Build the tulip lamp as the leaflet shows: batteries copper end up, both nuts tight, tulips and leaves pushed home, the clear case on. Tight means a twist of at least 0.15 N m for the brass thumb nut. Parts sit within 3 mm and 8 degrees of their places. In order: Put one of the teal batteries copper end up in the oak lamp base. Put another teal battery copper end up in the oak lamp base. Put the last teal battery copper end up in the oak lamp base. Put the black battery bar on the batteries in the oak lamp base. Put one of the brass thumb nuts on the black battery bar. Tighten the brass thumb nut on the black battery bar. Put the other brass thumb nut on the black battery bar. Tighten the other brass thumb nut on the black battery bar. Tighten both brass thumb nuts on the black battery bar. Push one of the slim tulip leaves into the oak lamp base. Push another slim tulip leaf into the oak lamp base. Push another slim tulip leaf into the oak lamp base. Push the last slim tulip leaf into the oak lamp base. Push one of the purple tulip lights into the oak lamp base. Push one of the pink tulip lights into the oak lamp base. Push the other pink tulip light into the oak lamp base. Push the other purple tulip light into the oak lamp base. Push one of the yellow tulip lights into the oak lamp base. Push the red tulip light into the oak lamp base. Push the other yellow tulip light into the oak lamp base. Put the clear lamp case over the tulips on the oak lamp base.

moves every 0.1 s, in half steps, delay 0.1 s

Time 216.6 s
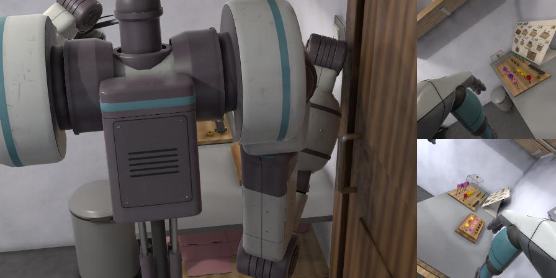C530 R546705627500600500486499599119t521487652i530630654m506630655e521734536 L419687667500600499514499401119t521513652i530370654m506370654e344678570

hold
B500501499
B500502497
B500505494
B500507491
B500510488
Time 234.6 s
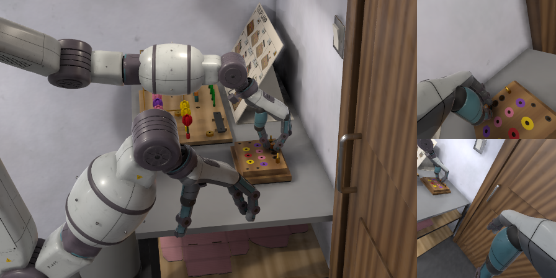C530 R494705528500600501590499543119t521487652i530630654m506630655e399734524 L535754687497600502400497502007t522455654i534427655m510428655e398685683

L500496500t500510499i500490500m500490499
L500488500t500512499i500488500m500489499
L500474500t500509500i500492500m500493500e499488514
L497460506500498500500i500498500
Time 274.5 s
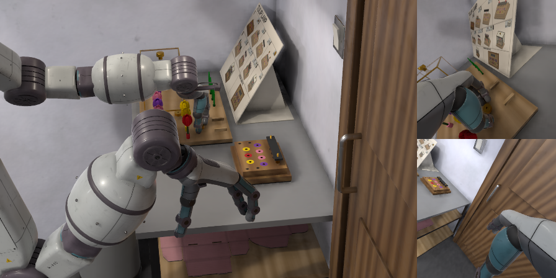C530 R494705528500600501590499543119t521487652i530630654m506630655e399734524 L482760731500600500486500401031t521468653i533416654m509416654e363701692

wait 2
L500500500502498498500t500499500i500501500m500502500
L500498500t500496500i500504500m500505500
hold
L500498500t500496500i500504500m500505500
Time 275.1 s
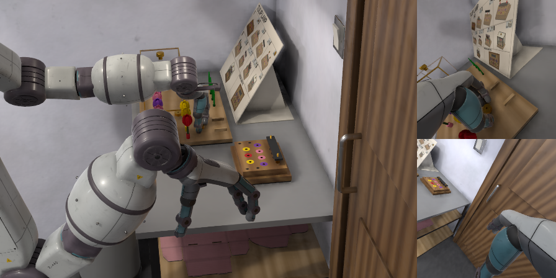C530 R494705528500600501590499543119t521487652i530630654m506630655e399734524 L482760731501600501487501401025t521465653i533419654m509420654e363701692

Lt500496500i500504500m500505500
L500498500i500504500m500505500
Lt500496500i500504500m500505500
Lt500501500i500504500m501500500
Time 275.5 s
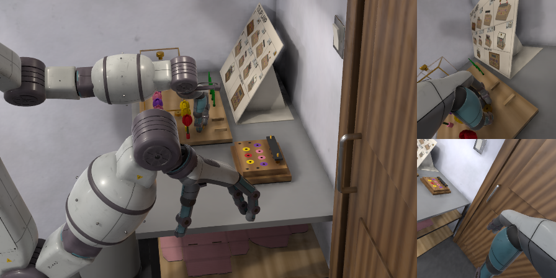C530 R494705528500600501590499543119t521487652i530630654m506630655e399734524 L482760731500600501487501401018t522462653i534423655m509425655e363701692

Lt500499500i500499500m500501500
L500498500t500496499i500501500m500502499
L500488500t501491498i500502499m499504498
L500472498500502500500
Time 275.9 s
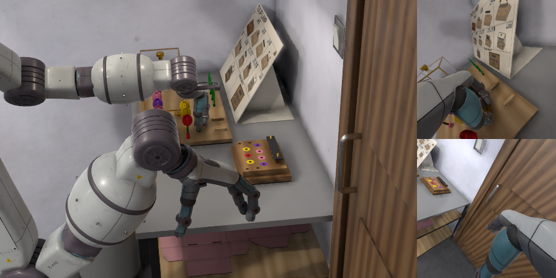C530 R494705528500600501590499543119t521487652i530630654m506630655e399734524 L482759731500600501487501401017t522461653i534423655m509425654e363701692

L509456489500506500500i499504499m500504499
L518446476500508500500t500493498m500504499
L538440455500514500500
L556442435500518500500e539486495
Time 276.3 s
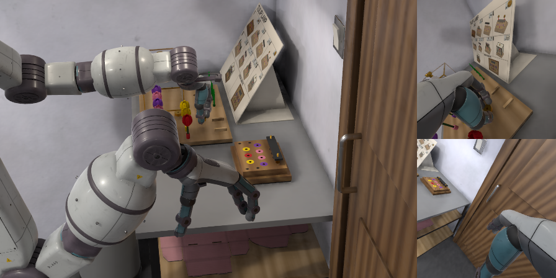C530 R493705528500600500590499543119t521487652i530630654m506630655e399734524 L486748726501600501481501402015t522460653i533424655m509426654e365699693

L572448418500524500500e551486489
L577458409500526502500e558490479
L579464405500528502500e563492474
L583468403498530500500e563490472
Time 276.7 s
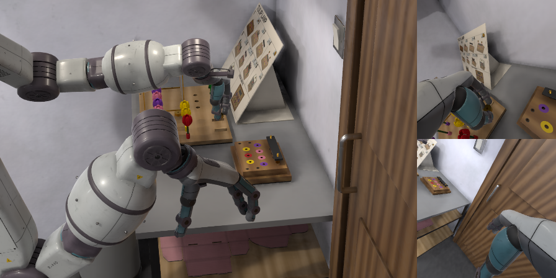C530 R494705528500600500590500543119t521487652i530630654m506630655e399734524 L502739708500600501463501407015t522460653i533424655m509426654e376697689

L583474403498530500500e563488468
L583478403500530500500e564486464
L585486401500530498500t499494499e564486460
L585492403500528498500t499493498e564486456
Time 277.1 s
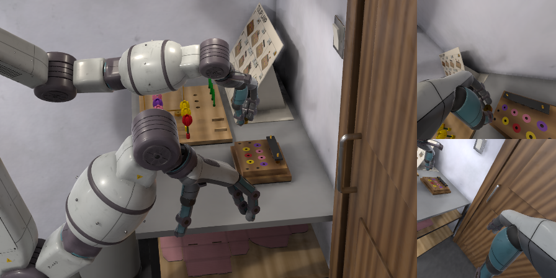C530 R494705528500600500590499543119t521487652i530630654m506630655e399734524 L520734688500600501444501417015t522460653i533424655m509426654e390694681

L577502409500524500500t499492498i500504499m500505498e560490453
L570512418500520498500t500490497i500505498e554492453
L554526437498516498500e538496459
L538536455498512498500
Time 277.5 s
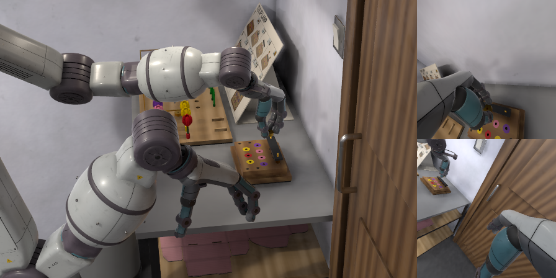C530 R494705528500600500590499543119t521487652i530630654m506630655e399734524 L535736670500600501432501427014t522460653i534425654m509426654e402692672

L518540478498508498500i499504499
L505536492
L500522502
L500512500t499494499i499502500m500504499
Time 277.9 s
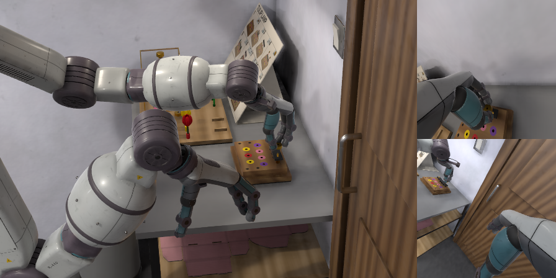C530 R494705528500600500590499543119t521487652i530630654m506630655e399734524 L537743667501600500429500429014t522460653i534425654m509426654e403693668

hold
Li499503499
hold
hold
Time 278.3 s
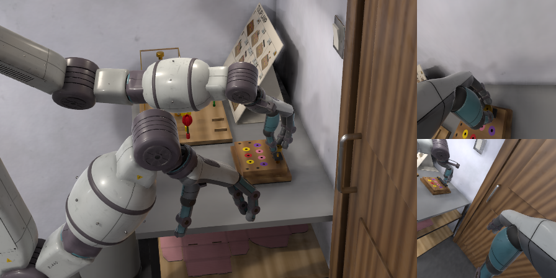C530 R494705528500600501590499543119t521487652i530630654m506630655e399734524 L537744667501600500429501429015t522461653i534425654m509426655e403693668

hold
L500502502
L500506502
L498508502
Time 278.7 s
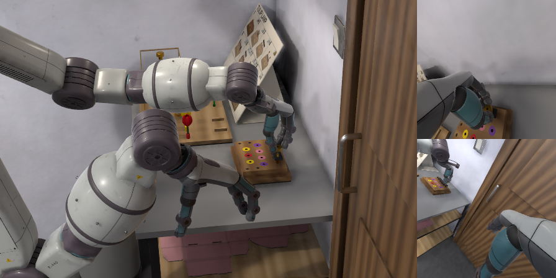C530 R494705528500600501590499543119t521487652i530630654m506630655e399734524 L537744668501600500429501429015t522461653i534425654m509426655e403693668

L498508500
L500508500
L500508500
L500506500
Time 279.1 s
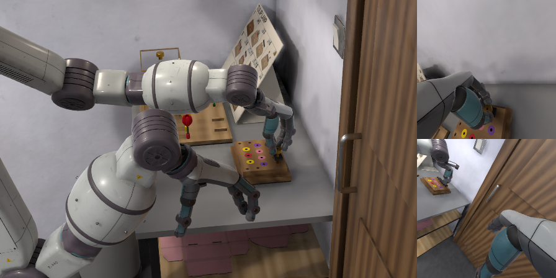C530 R494705528500600501590499543119t521487652i530630654m506630655e399734524 L537746668501600500429501429015t522461653i534425654m509426655e403694668

L500506500
L500506500
L500506500
L500504500
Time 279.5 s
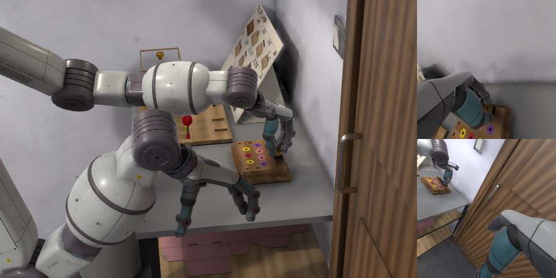C530 R494705528500600501590499543119t521487652i530630654m506630655e399734524 L537747668501600500429501429014t521460653i534425654m509426655e403694667

L500506500t500492498i500503499m500504498
L500506500
L500500500t501491497i499504499m499505498
hold
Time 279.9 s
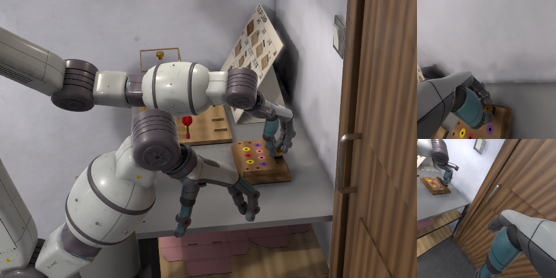C530 R493705528500600500590499543119t521487652i530630654m506630655e399734524 L537747668501600500429501429014t521460653i534425654m509426654e403694667

hold
Lm500505498
hold
hold
L498500500502522502500t500494499m500504498
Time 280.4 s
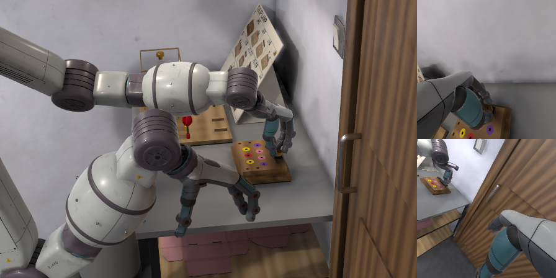C530 R494705528500600501590499543119t521487652i530630654m506630655e399734524 L537747668501600500429501429013t522459653i534424654m509427655e403694667

L496500498502548502500t500490498i499506499m500506498
L494500499502570502500t500486497i499508498m500508497
L494502499500584500500t500485495i499510497m500509496
L496502502498586500500t500487496
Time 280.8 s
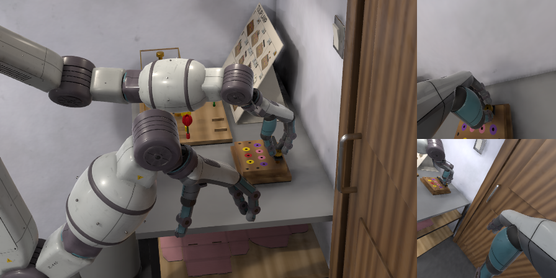C530 R494705528500600501590499543119t521487652i530630654m506630655e399734525 L537747668499600502408500460012t523457653i534423655m509426655e398692676

L498502502498580502500t499490496i498508497m499508496
L498504502498576502500t499492498i498507498m499507497
L498504502496574500500t499493498
L498504502496572500500t499490498i499508498m500508497e531452513
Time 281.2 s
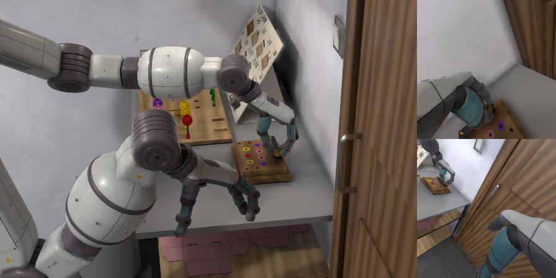C530 R494705528500600501590499543119t521487652i530630654m506630655e399734524 L537747668500600502401499517012t522458653i534424655m509426655e399685682

L498504502498572502500t500490497i499509497e547436508
L500504502500572504500t500490497
L500506502500570504500t500492497i498507497m500507497e570454460
L500506500498566502500t499493498i498507498
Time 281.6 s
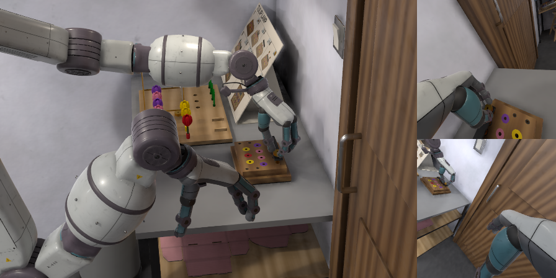C530 R493705528500600500590500543119t521487652i530630654m506630655e399734524 L537747668500600502423499563012t522458653i534425655m509426655e411674680

L500506500498560502500t500491498
L500504498500540502500t500488497i499508498m499508497
L500504498502518502500t500487496
Lt500487496i499507498
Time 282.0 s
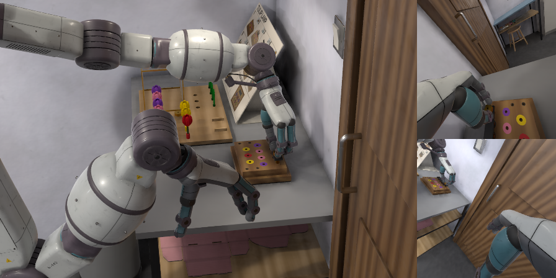C530 R494705528500600500590499543119t521487652i530630654m506630655e399734524 L537747668501600501449500586012t522459653i534426654m509427654e422667670

Lt500488496i498506498m500506497
L498506500500500502500t500490497i499505498m500505497
L498504500500498502500t500496499i499503499m500503499
L498504500500496502500t500500501i501500500m500501500
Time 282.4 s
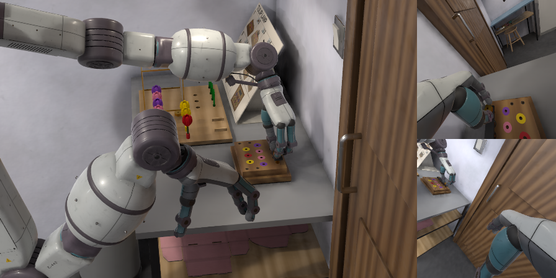C530 R493705528500600500590499543119t521487652i530630654m506630655e399734524 L537747668500600501450499586012t522459653i534425654m508427654e423666670

L498502500500490500500t500501500m500499500
L498500500500482500500i500499500
L496500502498464500500t500500499m500499500
L496498502498442500500t500502500i499498500m500499500
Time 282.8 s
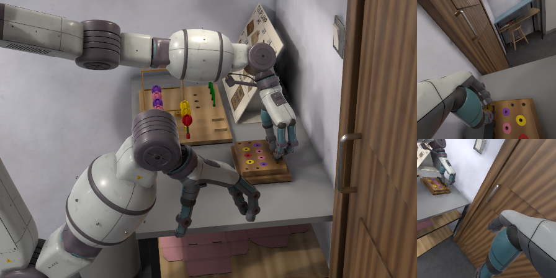C530 R494705528500600501590499543119t521487652i530630654m506630655e399734525 L537747668499600501441499581016t522460653i535424655m508425655e416671675

L494500501498432498500t500505500i500495500m500495500
L494500499498430498500i499495499m500494499
L496500498498432498500t500503500m500494499
L498500498500432498500
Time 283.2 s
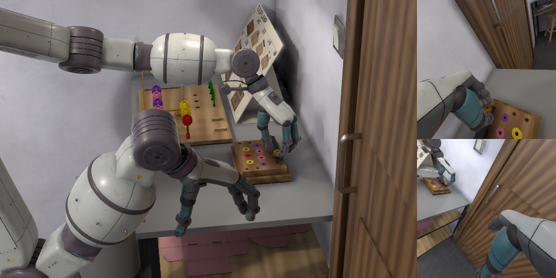C530 R493705528500600501590499543119t521487652i530630654m506630655e399734525 L536747668499600501411499545025t521465653i534419654m509420654e403677686

L498502496500434498500i500501500m501500500
L498502496500434498500
L497502494500430498500
L499502494500424498500
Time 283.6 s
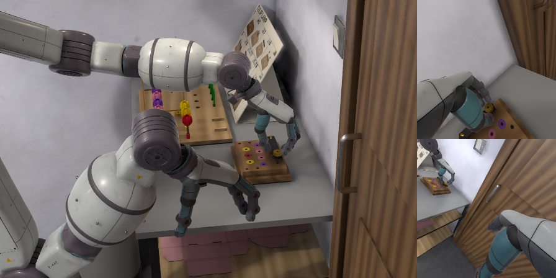C530 R494705528500600501590499543119t521487652i530630654m506630655e399734525 L536747668499600500400499498026t521465653i534419654m509418654e398682687

L501500494500420498500
L503502494502410498500i500501500
L503502494502396500500e549520422
L505504494504386500500
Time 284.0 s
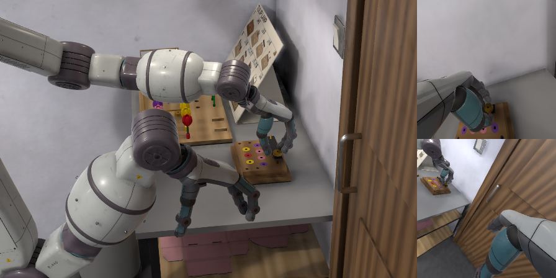C530 R493705528500600500590499543119t521487652i530630654m506630655e399734524 L536747667500600499419499441026t521465653i534419654m510419654e403688676

L506504497504382500500
L504510496504390502500e593474382
L504506498504406502500e590454394
L504504500504418502500e587432403
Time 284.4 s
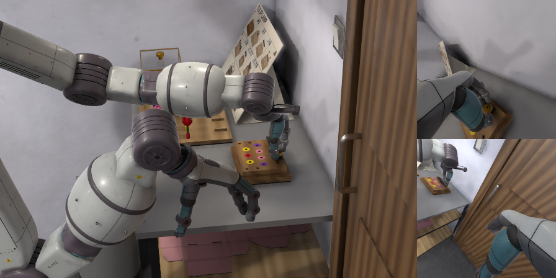C530 R494705528500600500590499543119t521487652i530630654m506630655e399734524 L537748667501600499486499401025t521465653i534420654m510419654e420684654

L502504500504432502500e580422419
L500500502504452502500
L500502502504466502500e549438448
L500500502502470502500
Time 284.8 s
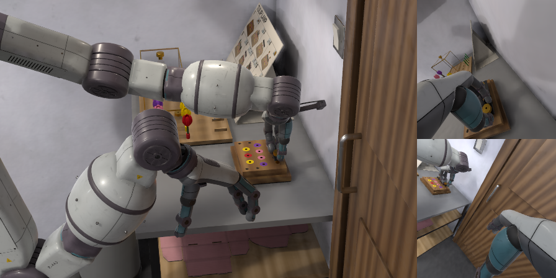C530 R494705528500600500590500543119t521487652i530630654m506630655e399734524 L537749667500600500528500404025t521465653i534420654m510419654e433670641

L500498504502474500500
L498498500500484500500
hold
hold
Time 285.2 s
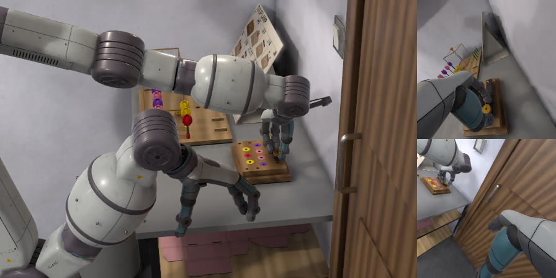C530 R494705528500600500590499543119t521487652i530630654m506630655e399734524 L537749668500600500542500409025t521465653i534420654m510419654e439661632

hold
L500500500500504500500t500501500m500502500
L496500498500506500500i500503500m500504500e485520535
L494502499500508500500m500504500e484520539
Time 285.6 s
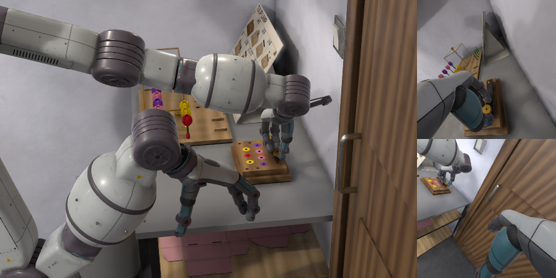C530 R494705528500600501590499543119t521487652i530630654m506630655e399734524 L537748667500600500541500409025t521466653i534420654m509420654e437664635

L498500500500510500500i500503500m500504500e483518537
L498504498500526502500i500503500m500504500e467540557
L498504496500544502500i500503500
L498498498500564500500i500499500m499500500
